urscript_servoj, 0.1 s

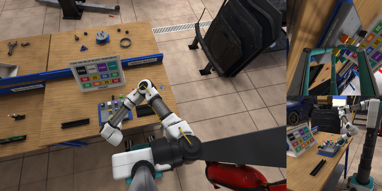R joints 77 -11 -116 111 -144 101 -51, 359 143 66, 68 0 -73, 73 2 68, 22, tips 0 -13 196, 19 7 198, -18 7 198. Torso joints 493. Base. Camera 34 -13 1135, 40 -7 -91, -18 -98 0
servoj([1.3500, -0.1977, -2.0287, 1.9339, -2.5177, 1.7641, -0.8954])
rq_move(223)
set_thumb([0.000, -0.013, 0.196])
set_index([0.019, 0.007, 0.198])
set_middle([-0.018, 0.007, 0.198])
set_torso([0.493])
set_base([0.000, 0.000, 0.0000])

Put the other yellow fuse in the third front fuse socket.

servoj([1.3471, -0.1986, -2.0305, 1.9331, -2.5164, 1.7637, -0.8935])
rq_move(189)
set_thumb([0.000, -0.031, 0.200])
set_index([0.026, 0.015, 0.199])
set_middle([-0.026, 0.015, 0.199])
set_base([0.000, 0.000, 0.0001])
